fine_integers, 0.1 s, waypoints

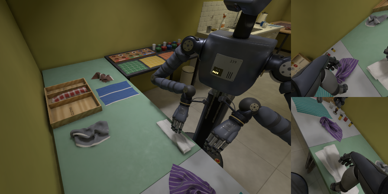R 314 -74 64, -6 -1 -100, 97 24 -6, 70, tips 15 5 125, 21 89 125, 4 89 125, -12 90 121, -27 88 110. L 403 122 177, 13 -4 -99, -96 25 -14, 60, tips 15 -9 124, 21 -84 125, 4 -84 125, -13 -85 122, -28 -87 109. Base. Camera 890 148 732, -59 -53 -61, -68 74 2
31387,-7405,6400,-19119,-24399,740,6962,1508,450,12467,2111,8924,12530,381,8901,12519,-1250,9006,12135,-2675,8765,10957,40287,12158,17744,-18614,24218,-1735,5966,1523,-936,12414,2121,-8397,12548,402,-8409,12515,-1268,-8473,12180,-2758,-8720,10950,0,0,0

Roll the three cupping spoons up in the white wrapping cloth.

33073,-7974,6077,-17947,-25283,801,6948,1515,459,12469,2108,8926,12530,384,8839,12516,-1254,9010,12132,-2755,9115,10790,40274,12113,17752,-18597,24204,-1768,5889,1529,-944,12416,2133,-8440,12544,406,-8386,12515,-1264,-8466,12184,-2714,-8638,10953,-1,-1,-5
